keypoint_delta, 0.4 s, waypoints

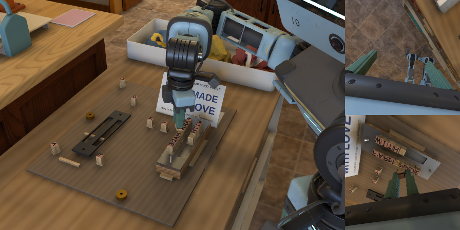R 26 612 810, -2 100 9, 23 9 -97, 15. L 166 408 234, 0 100 0, -23 0 97, 110. Base. Camera 737, 1 59 81, 100 -2 0

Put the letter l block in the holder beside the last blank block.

R519503476489501493522499530 L500500500 B500500500
